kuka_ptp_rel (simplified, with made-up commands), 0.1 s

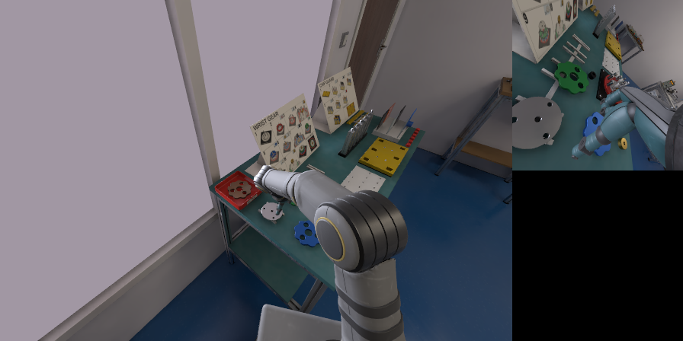R joints -29 27 4 100 -43 60 108, 475 149 887, -7 1 -100, 61 -79 -5, 70, tips 13 -8 104, 18 35 54, 4 115 98. Torso joints 503. Base. Camera 21 176 1481, 72 15 -68, 20 -98 0

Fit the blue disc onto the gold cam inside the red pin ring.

PTP_REL {A1 0.54, A2 -0.21, A3 -1.31, A4 1.68, A5 1.35, A6 0.41, A7 4.21}
